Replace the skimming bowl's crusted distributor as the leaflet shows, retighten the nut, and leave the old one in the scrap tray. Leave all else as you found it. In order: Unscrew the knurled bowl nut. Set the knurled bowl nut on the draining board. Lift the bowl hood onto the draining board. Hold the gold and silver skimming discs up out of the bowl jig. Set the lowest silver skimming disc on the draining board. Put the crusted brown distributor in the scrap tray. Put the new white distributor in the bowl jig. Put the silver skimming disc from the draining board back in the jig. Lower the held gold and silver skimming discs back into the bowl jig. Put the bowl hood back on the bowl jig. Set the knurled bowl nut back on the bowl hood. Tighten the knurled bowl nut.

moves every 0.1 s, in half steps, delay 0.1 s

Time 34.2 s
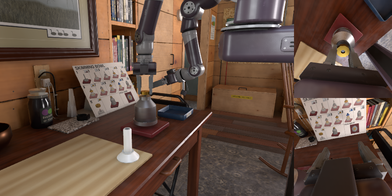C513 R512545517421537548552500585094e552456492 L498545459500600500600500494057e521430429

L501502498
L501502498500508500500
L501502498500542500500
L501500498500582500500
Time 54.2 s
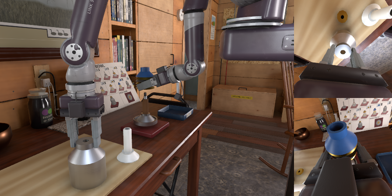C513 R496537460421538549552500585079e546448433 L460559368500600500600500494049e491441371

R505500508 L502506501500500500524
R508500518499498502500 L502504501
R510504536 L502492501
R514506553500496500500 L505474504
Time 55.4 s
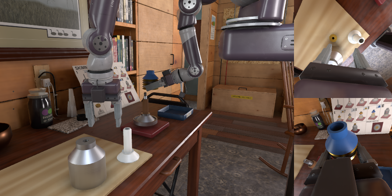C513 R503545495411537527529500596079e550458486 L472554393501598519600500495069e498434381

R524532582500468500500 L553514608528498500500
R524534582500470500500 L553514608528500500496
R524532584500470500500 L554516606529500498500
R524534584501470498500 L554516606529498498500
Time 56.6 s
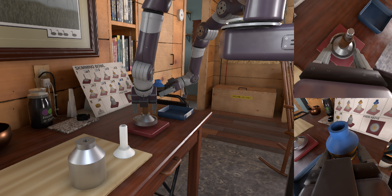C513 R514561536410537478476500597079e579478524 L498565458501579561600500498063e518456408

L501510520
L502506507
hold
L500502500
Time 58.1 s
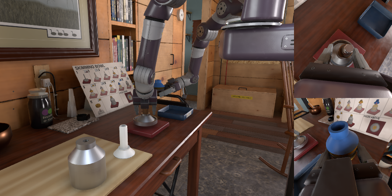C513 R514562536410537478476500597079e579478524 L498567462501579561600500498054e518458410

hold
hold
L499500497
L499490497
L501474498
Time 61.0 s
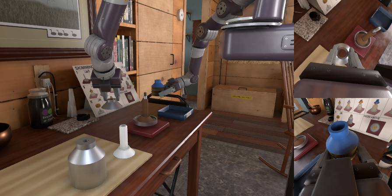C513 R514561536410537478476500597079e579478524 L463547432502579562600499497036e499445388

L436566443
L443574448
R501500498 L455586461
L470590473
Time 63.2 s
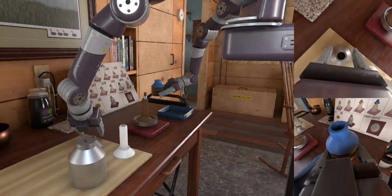C513 R514561535410537478476500597079e579478524 L450571423501579561600500498062e492469384

L571460549501502498496
L585468547501502498500
L591470548
L590470545
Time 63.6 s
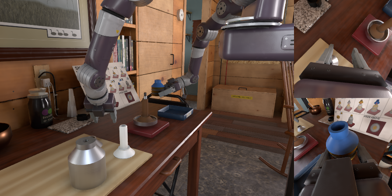C513 R514561535410537478476500597079e579478524 L465563433501579561600500498059e498456391

L590472545
L592472546
L591472548501500498497
L585472547503500499507
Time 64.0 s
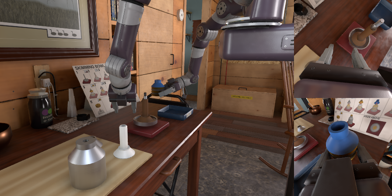C513 R514561535410537478476500597079e579478524 L483556443501579561600500498059e509447398

L578478549503502499515
L559494553
L537510555500502500485
L517516545
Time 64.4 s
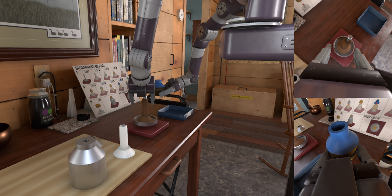C513 R514561535410537478476500597079e579478524 L497553455501579561600500498072e518445406

L505514532
L501510515
L500504504
hold
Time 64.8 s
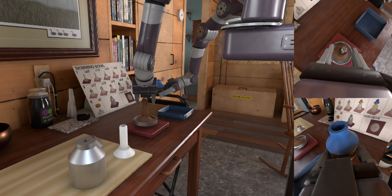C513 R514562536410537478476500597079e579478524 L498555461502579561600500497057e518447409

L501502498
hold
hold
L501502498500500500460
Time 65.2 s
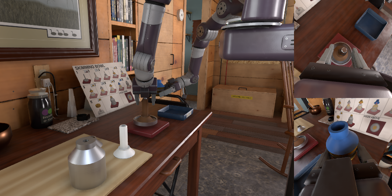C513 R514561536410537478476500597079e579478524 L498555461502579561600500497057e518447409

L501500498500500500460
L501500498500500500478
hold
hold
L501488496
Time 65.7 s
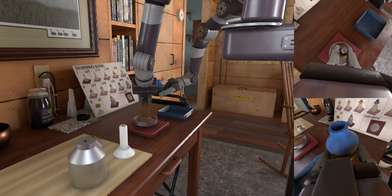C513 R514561536410537478476500597079e579478524 L498555461502579561600500497025e518447409

L501472496
L501448496
L503430499
L501414498503500499500
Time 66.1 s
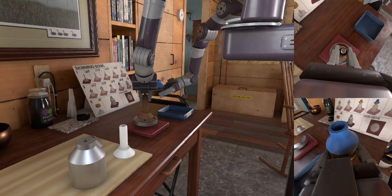C513 R514562536410537478476500597079e579478524 L498547461501579561600500498025e520438408

L501410498503500499500
L501410498
L501418498
L501436498
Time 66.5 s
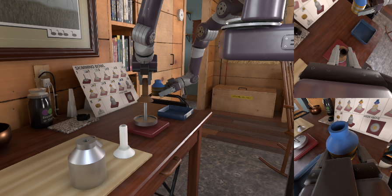C513 R514561536410537478476500597079e579478524 L498529461501579561600500498025e525422404

L500458500
L500482500
hold
L501500498
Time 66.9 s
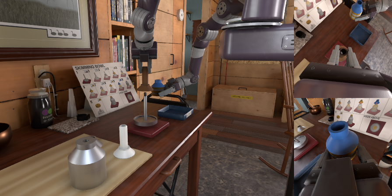C513 R514561536410537478476500597079e579478524 L498521461502579561600500498025e526418403

hold
L503500499
L509500505
L518498515
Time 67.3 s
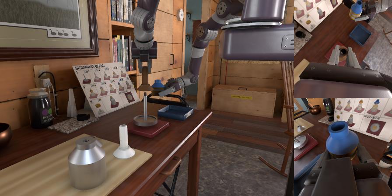C513 R514561535410537478476500597079e579478524 L498521462502579562600500498025e526418404

L534498534
L550500553
L560506566
L565514570
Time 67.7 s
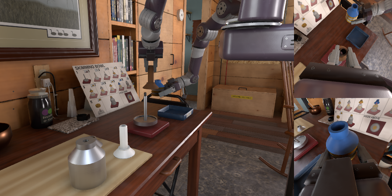C513 R514561536410537478476500597079e579478524 L507521473501579561600500498025e532418409

L565524572
L565536570
L562544567
L561552564
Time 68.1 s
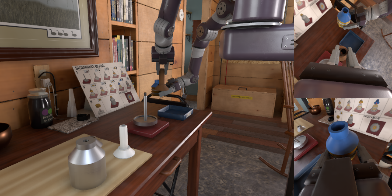C513 R514562536410537478476500597079e579478524 L520528488501579561600500498025e538426418

L559558565
L555560564
L556560562
L553562557
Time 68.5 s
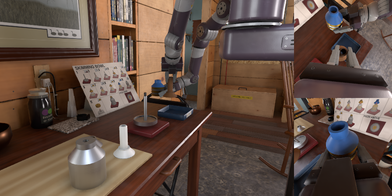C513 R514562536410537478476500597079e579478524 L532540502502579561600500498025e544439428

L542568542
L527570525
L514554509
L504536500
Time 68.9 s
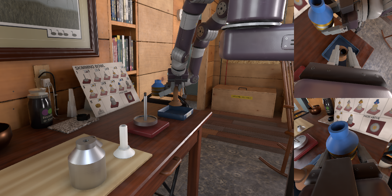C513 R514562536410537478476500597079e579478524 L538553510502579561600500498025e548453433

L501516496
hold
hold
hold
L499514497
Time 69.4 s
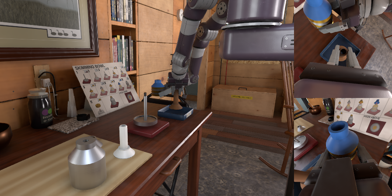C513 R514561536410537478476500597079e579478524 L538555509501579562600500498025e548456433

L500528496
L499538497
L499540497
L501534496
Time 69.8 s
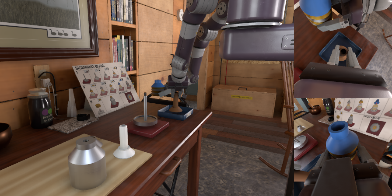C513 R514562536410537478476500597079e579478524 L538561510502579561600500498025e547462434

L501524496
hold
L500504496
hold
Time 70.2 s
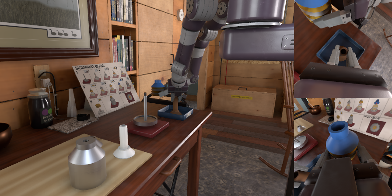C513 R514561535410537478476500597079e579478524 L538565510502579562600500498025e547465434

hold
L501504496500500500531
hold
hold
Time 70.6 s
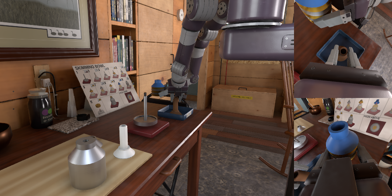C513 R514562536410537478476500597079e579478524 L538565509502579562600500498056e547465434

hold
L499498491
L499492480
L496482460
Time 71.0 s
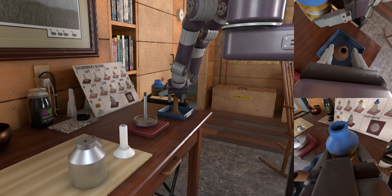C513 R514562536410537478476500597079e579478524 L538565508502579562600500498056e547464432

L493472433
L486466413
L478466402
L467472397
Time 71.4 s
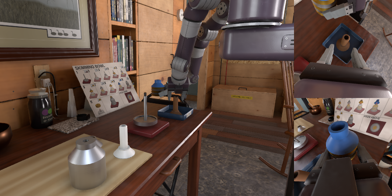C513 R514561535410537478476500597079e579478524 L535557492501578562600500498056e546455421

L457478400
L447484403
L443490403
L440492404498500499504
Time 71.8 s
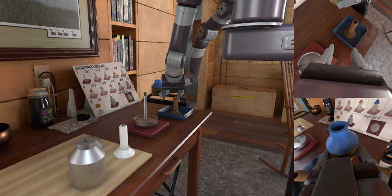C513 R514562536410537478476500597079e579478524 L525553471502578562600500498056e538445413

L440492404
L438492404
L437492401
L437492403
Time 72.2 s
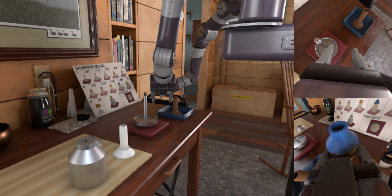C513 R514561535410537478476500597079e579478524 L512551452502578562600499498060e528441402

L437492403
L438492404499500502503
L437492403
L437492403498500499496
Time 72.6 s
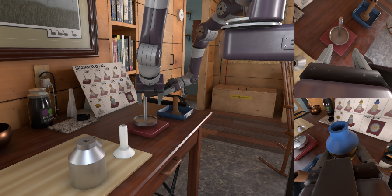C513 R514561536410537478476500597079e579478524 L499548432501578562600500497063e518438389

L438494404
L438494405
L438496405
L443508418
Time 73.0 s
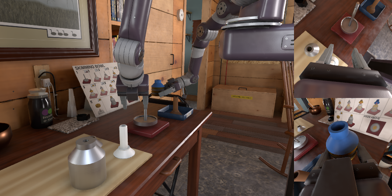C513 R514561535410537478476500597079e579478524 L487546412502578562600500497059e510438376

L456530436
L475544460
L488542480
L497530492
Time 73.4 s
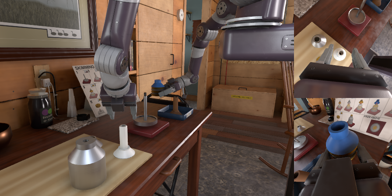C513 R514561535410537478476500597079e579478524 L480553403502578562600499497059e505445370

L501514496
hold
hold
hold
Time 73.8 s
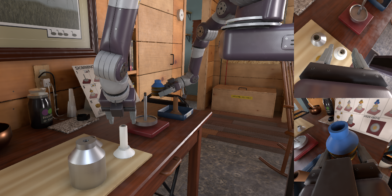C513 R514561535410537478476500597079e579478524 L480555403502579562600500497059e505446369

L501510498
L503518499
L502530501
L502538501
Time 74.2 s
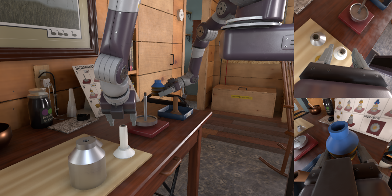C513 R514561535410537478476500597079e579478524 L480558403502579562600499497059e504449369

L503536499
L501524496
L501514498
L501508498
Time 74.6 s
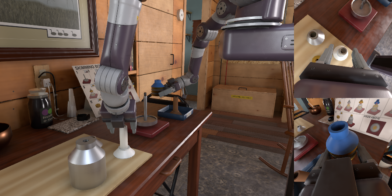C513 R514561535410537478476500597079e579478524 L481564403502579562600499497059e503454369

L501504498
hold
L501502498499500502460
L500502500499500502460
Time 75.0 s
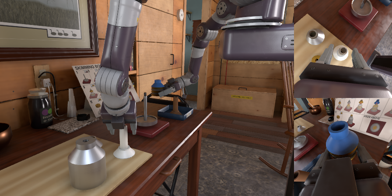C513 R514561535410537478476500597079e579478524 L481564403502579561600500497054e503455369

L500502500500500500460
hold
L503500499
L503494499
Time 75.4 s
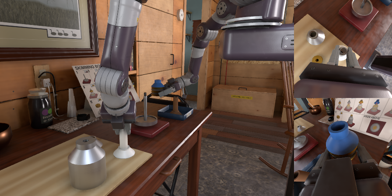C513 R514561535410537478476500597079e579478524 L480564403502579561600500497025e503454369

L503482499
L504466501
L505450504
L505442508
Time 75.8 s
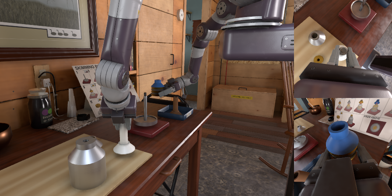C513 R514561535410537478476500597079e579478524 L481557403501579561600500498025e505448370

L506444511
L505460510
L503476508
L501490503502500501500
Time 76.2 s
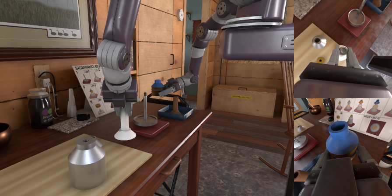C513 R514561535410537478476500597079e579478524 L481548406502579561600500498025e507440372

hold
L501500498
hold
L502500501
L504492506
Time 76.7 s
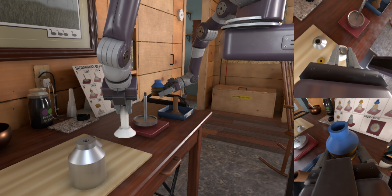C513 R514561535410537478476500597079e579478524 L481547406501579562600500498025e507439372

L507480515
L514464537
L521452557
L526446576
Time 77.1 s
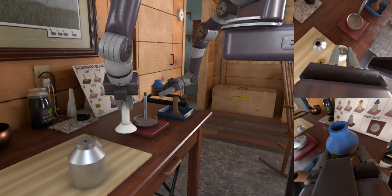C513 R514561535410537478476500597079e579478524 L483542411501579561600500498025e511433377

L531446587
L531450593
L531450593
L531450593
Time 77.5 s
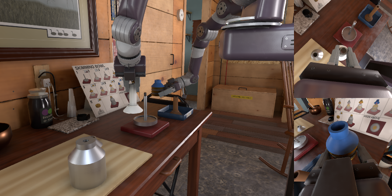C513 R514561535410537478476500597079e579478524 L489531430501579561600501498025e519423388

L531448591
L530448591
L529452586
L525472574
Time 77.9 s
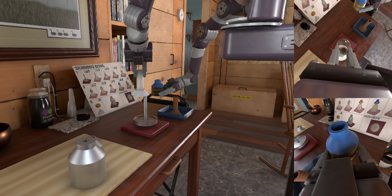C513 R514561535410537478476500597079e579478524 L494520449501579561600500498025e526416397

L519494557
L511522534
L505538515
L501538503
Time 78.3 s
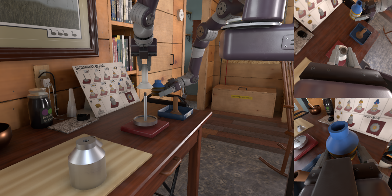C513 R514562536410537478476500597079e579478524 L498521460501579561600500498025e527419402

L501528498
L501516496
hold
hold
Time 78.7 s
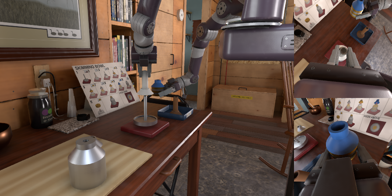C513 R514561536410537478476500597079e579478524 L498526460501579562600500498025e526422403

hold
L501510496
L501520496
L501538496
